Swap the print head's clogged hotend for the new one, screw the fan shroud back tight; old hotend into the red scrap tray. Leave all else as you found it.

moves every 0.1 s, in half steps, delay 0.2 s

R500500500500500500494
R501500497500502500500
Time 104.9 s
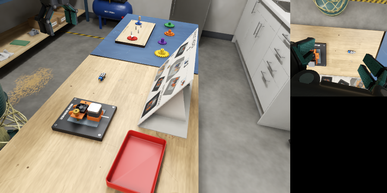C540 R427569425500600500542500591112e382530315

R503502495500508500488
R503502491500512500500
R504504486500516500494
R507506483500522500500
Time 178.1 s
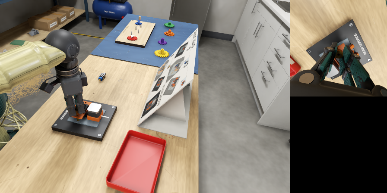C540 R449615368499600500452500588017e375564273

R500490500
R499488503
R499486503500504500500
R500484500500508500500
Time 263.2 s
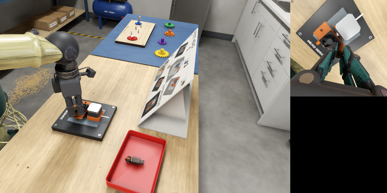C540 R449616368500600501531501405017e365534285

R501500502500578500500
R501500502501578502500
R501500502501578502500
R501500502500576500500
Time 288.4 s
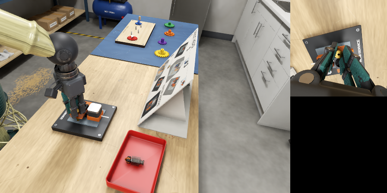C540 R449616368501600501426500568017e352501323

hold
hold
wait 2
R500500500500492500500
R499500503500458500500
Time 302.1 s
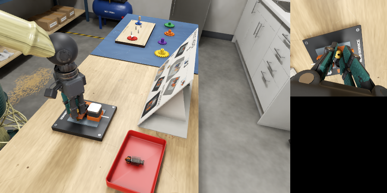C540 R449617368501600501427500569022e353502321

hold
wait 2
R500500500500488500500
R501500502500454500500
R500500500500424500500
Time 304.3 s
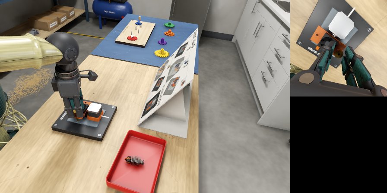C540 R449616368500600501524501403028e366537283

R500500500500448500500
hold
R499498503
hold
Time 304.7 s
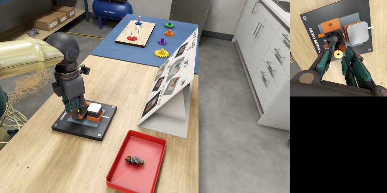C540 R449617368500600501572501431028e369544280

hold
hold
R500500500500500500472
hold
hold
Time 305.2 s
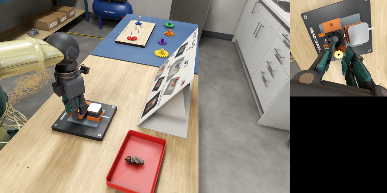C540 R449617368500600500573501431028e369544280

hold
hold
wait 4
R499500503500518500500
R499500503500550500500
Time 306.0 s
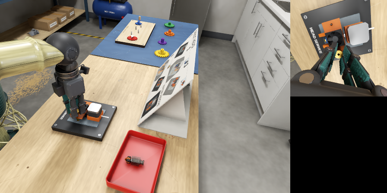C540 R449617368500600501573501431017e369544280

R498500501500570500500
R500500500500576500500
R500500500501578502500
R500500500501578502500
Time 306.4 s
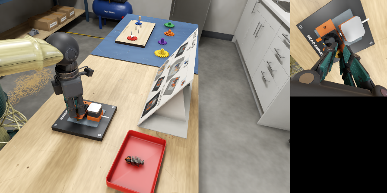C540 R449617368500600501547501412017e367540282

R500500500501578502500
R501500502500578500500
R501500502500578500500
R501500502501578502500
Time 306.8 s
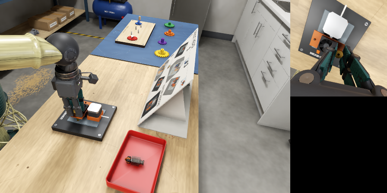C540 R449617368500600501489501401017e364532286

R501500502501578502500
R499500503500578500500
R500500500500470500500
hold
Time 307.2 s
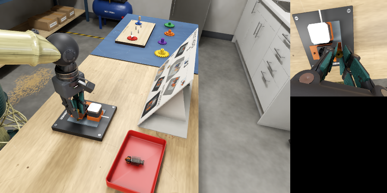C540 R449617368500600502436501423017e361524292

hold
hold
hold
R500500500500500500515
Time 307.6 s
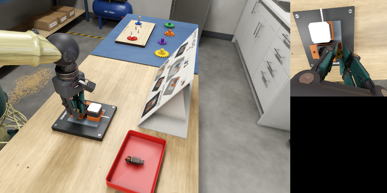C540 R449617368499600502445501416017e362526291

R500500500500500500511
hold
hold
hold
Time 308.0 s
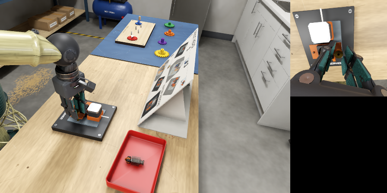C540 R449617368499600502445501417032e362526291

hold
R499500503500480500500
R499500503500442500500
R500500500499418498500
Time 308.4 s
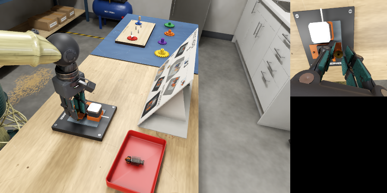C540 R449617368499600502447501415028e362526291

R501500497499410498500
R499500498500410500500
R501500502500410500500
R503500501500430500500
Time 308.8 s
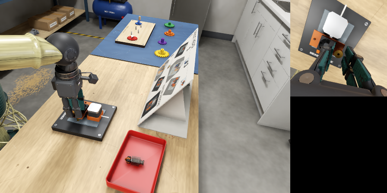C540 R449616368499600501506501400028e365533285

R500500500500468500500
hold
hold
hold
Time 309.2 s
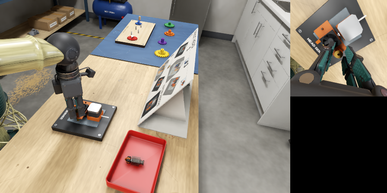C540 R449616368499600501545501411028e367540282

hold
R500500500500500500472
hold
hold
hold
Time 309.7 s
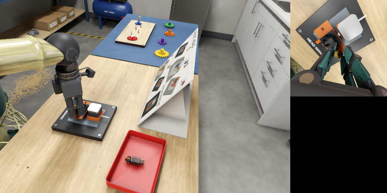C540 R449617368499600501545501411018e367540282

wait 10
R500500500498504501500
R500500500498512501500
R500500500500520500500
R500500500500522500500
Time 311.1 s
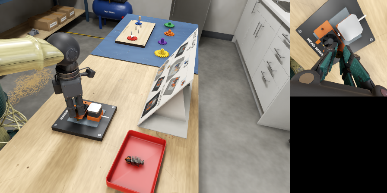C540 R449617368499600501544501410017e367540282

R500500500500522500500
R500500500500518500500
R499498503500512500500
R499498503500508500500
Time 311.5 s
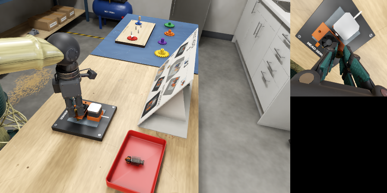C540 R449617368499600501530501405017e367538283

R499498503500508500500
R500500500500498500500
hold
hold
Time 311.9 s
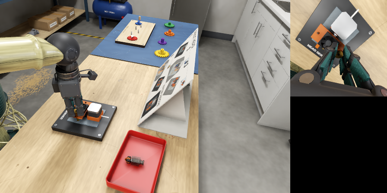C540 R449617368499600501524501403017e366537284

hold
hold
R500500500500498500515
R500500500500498500511
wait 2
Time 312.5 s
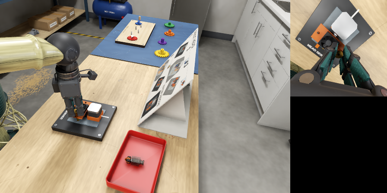C540 R449617368499600501526501403017e366537283

hold
hold
R501490502
R501478502
R499466503
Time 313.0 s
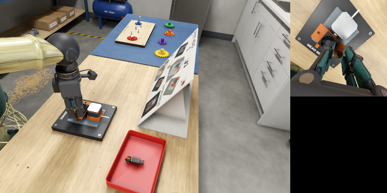C540 R449617368499600501526501404028e366537283

R498458501
R497446497
R494438494500500500540
R485438488500500500540
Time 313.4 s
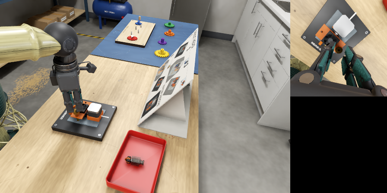C540 R449608368499600501526501404028e365535284

R479444482500500500540
R468450475500500500540
R461456471498500501540
R458460468500500500539
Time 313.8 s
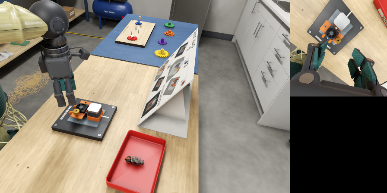C540 R445595365500600501526501404069e359530283

R458464468501500502500
R463470470
R469474477
R477480482
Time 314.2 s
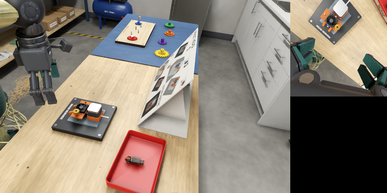C540 R435587358500600501526501404112e348527276

R485486488
R492492494
hold
hold
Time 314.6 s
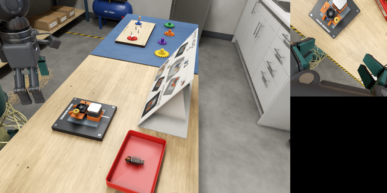C540 R431583354499600501526501404112e342526273

hold
hold
hold
hold
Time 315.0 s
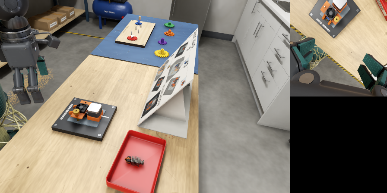C540 R431583354499600501526501404112e342526273

hold
hold
hold
hold
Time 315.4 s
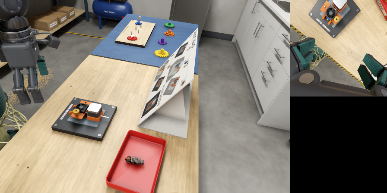C540 R431583354499600501526501404112e342526273

done
